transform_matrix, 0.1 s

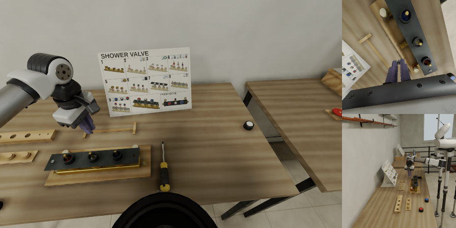R 584 238 156, 0 1 -100, -95 31 0, 9. Base. Head -6 47. Camera 249 -8 559, 68 -7 -73, -10 -100 0
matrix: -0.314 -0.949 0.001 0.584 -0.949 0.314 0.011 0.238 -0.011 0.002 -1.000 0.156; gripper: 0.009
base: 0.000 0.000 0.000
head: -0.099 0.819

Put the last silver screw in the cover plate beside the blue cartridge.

matrix: -0.315 -0.949 0.000 0.571 -0.949 0.315 0.006 0.194 -0.006 0.001 -1.000 0.158; gripper: 0.000
